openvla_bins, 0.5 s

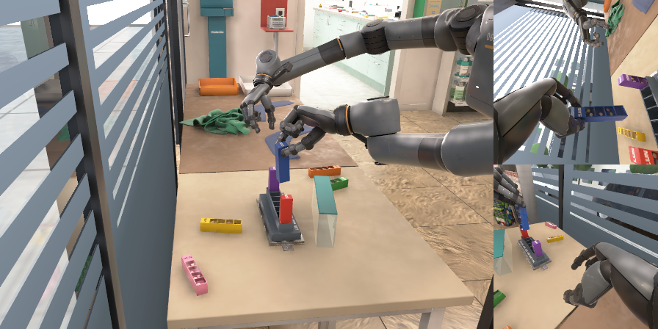R 49 -114 1250, 27 96 1, -80 23 -55, 28, tips 17 16 123, 26 76 125, 6 44 75, -13 40 67. L 81 -43 931, -76 63 16, 45 69 -57, 7, tips 16 -29 123, 25 -61 125, 6 -45 64, -14 -42 56. Base. Camera 552, 1 -92 -40

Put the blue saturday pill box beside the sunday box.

128 128 128 128 128 128 73 128 128 128 128 128 128 128 128 128 128 128 128 126 138 183 86 155 165 0 128 128 128 128 128 128 128 128 128 128 128 128 128 128 128
